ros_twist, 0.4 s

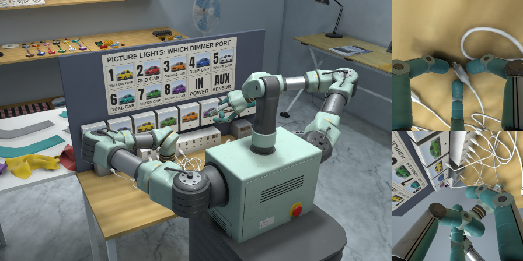R 505 -159 251, 53 63 -56, -84 33 -43, 31, tips 0 28 103, 19 11 147, -19 11 146. L 441 84 1, 0 0 -100, 60 80 0, 28, tips 0 22 132, 19 -11 133, -19 -11 132. Base. Camera -667 623 924, 76 -45 -47, -51 -86 0

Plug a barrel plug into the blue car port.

right_twist: {linear: {x: 0.000, y: 0.000, z: 0.000}, angular: {x: 0.00, y: 0.00, z: 0.00}}
right_gripper: {position: 0.031}
right_thumb: {thumb_x: 0.000, thumb_y: 0.000, thumb_z: 0.000}
right_index: {index_x: 0.000, index_y: 0.000, index_z: 0.000}
right_middle: {middle_x: 0.000, middle_y: 0.000, middle_z: 0.000}
left_twist: {linear: {x: 0.000, y: 0.000, z: 0.000}, angular: {x: 0.00, y: 0.00, z: 0.00}}
left_gripper: {position: 0.020}
left_thumb: {thumb_x: 0.000, thumb_y: -0.012, thumb_z: 0.000}
left_index: {index_x: -0.011, index_y: 0.006, index_z: 0.000}
left_middle: {middle_x: 0.009, middle_y: 0.008, middle_z: 0.000}
cmd_vel: {linear: {x: 0.000, y: 0.000}, angular: {z: 0.000}}
